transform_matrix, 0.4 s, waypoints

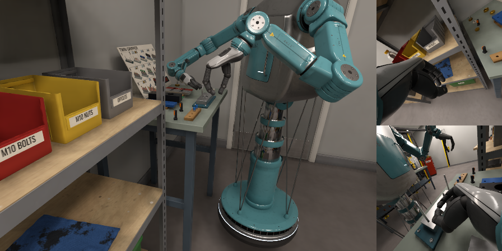R 315 -236 913, -83 27 -49, 32 95 -1, 0, tips 18 37 106, 19 54 108, 6 44 64. L 446 287 1031, -1 -1 -100, -99 10 0, 12, tips 15 -34 124, 24 -60 125, 6 -60 125. Base. Camera 740 991 1210, -26 -89 -37, -96 26 3
right matrix: -0.460 0.318 -0.829 0.315 0.162 0.948 0.274 -0.236 0.873 -0.008 -0.488 0.913; gripper: 0.000; thumb: 0.018 0.037 0.106; index: 0.019 0.054 0.108; middle: 0.006 0.044 0.064
left matrix: -0.102 -0.995 -0.005 0.446 -0.995 0.102 -0.014 0.287 0.014 0.004 -1.000 1.031; gripper: 0.012; thumb: 0.015 -0.034 0.124; index: 0.024 -0.060 0.125; middle: 0.006 -0.060 0.125
base: 0.000 0.000 0.000

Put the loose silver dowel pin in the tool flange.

right matrix: -0.417 0.310 -0.855 0.313 0.139 0.951 0.277 -0.227 0.898 -0.004 -0.439 0.909; thumb: 0.018 0.040 0.104; index: 0.019 0.052 0.106
left matrix: -0.102 -0.995 -0.005 0.446 -0.995 0.102 -0.014 0.287 0.015 0.004 -1.000 1.030; thumb: 0.015 -0.033 0.124; middle: 0.006 -0.061 0.126
